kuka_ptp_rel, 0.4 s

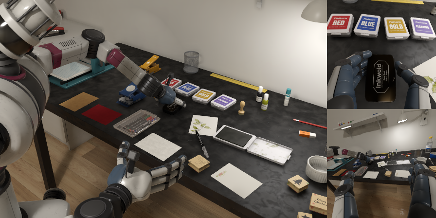R joints 140 94 62 128 -10 -26 11, 560 -231 273, 50 86 -7, 86 -51 -10, 126, tips 0 -75 145, 23 74 147, 0 74 147, -23 74 147. L joints 110 57 74 104 33 80 14, 715 432 32, 54 52 -66, 69 -73 -1, 60, tips 0 38 145, 23 -31 147, 0 -39 147, -23 -37 146. Torso joints 84. Camera 522 -868 795, 9 85 -52, 99 -10 0

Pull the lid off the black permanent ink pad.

R: PTP_REL {A1 0.01, A2 0.18, A3 0.04, A4 0.05, A5 -0.08, A6 -0.11, A7 0.05}
L: PTP_REL {A1 0.01, A2 0.00, A3 0.03, A4 0.14, A5 -0.05, A6 0.15, A7 0.06}
L: GRIP(126.1)
L: SET_thumb({thumb_x 0.0, thumb_y 40.0, thumb_z -0.8})
L: SET_index({index_x 0.0, index_y -60.0, index_z -17.5})
L: SET_middle({middle_x 0.0, middle_y -35.1, middle_z 0.2})
L: SET_ring({ring_x 0.0, ring_y -57.2, ring_z -13.1})
